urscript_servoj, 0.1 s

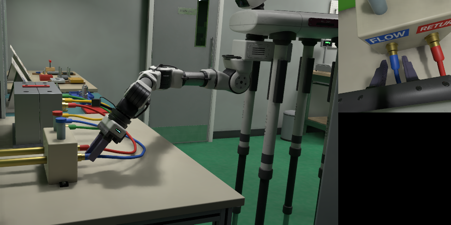R joints -14 92 -94 67 -122 72 71, 804 509 916, 59 18 -79, 29 -96 0, 34. Torso joints 616. Base. Camera 698 1577 1281, -11 -97 -21, -99 10 6
servoj([-0.2390, 1.6113, -1.6427, 1.1739, -2.1216, 1.2515, 1.2329])
rq_move(177)
set_torso([0.616])
set_base([0.000, 0.000, 0.0000])

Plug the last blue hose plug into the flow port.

servoj([-0.2325, 1.6205, -1.6377, 1.1912, -2.1170, 1.2635, 1.2379])
set_base([0.000, 0.000, -0.0001])
